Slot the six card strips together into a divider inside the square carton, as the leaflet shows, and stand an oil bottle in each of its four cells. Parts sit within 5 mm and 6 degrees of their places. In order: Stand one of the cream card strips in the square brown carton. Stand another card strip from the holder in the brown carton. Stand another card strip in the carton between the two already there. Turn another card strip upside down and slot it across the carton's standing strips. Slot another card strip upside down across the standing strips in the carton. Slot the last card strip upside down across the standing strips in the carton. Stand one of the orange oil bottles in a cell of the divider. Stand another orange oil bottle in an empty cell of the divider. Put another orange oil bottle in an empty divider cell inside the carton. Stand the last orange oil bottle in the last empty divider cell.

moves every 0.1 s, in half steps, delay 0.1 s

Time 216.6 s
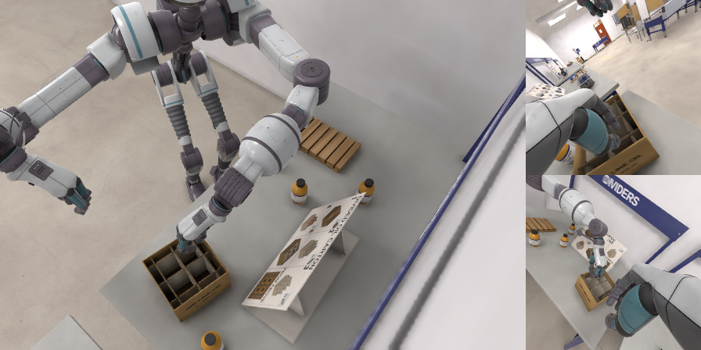C555 R383709372500600500592500462014t522541653i534575655m509575655e307726447 L453764371493600497581508558008t522452653i532423655m507423654e540706480

hold
Li499500500
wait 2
L493504495
L489508491
L491514493e489500493
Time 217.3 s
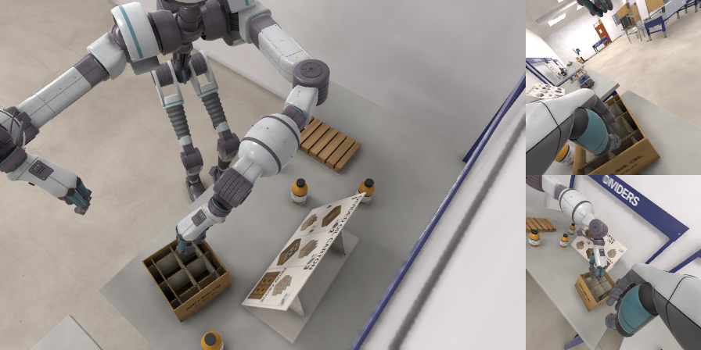C555 R383709372500600500592500462014t522541653i534575655m509575655e307726447 L452765370493600497581508558008t522452653i530423655m506423654e540707479

L497516496
L500512500
hold
L502500500
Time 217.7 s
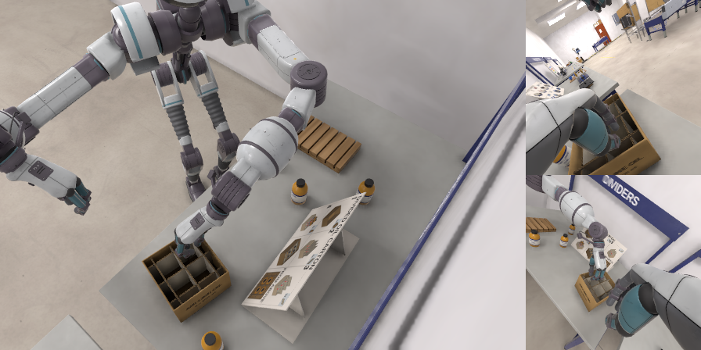C555 R383709372500600500592500462014t522541653i534575655m509575655e307726447 L452767370493600497581508558008t522452653i530423655m506423654e538707478

hold
hold
L500504500
L500506500
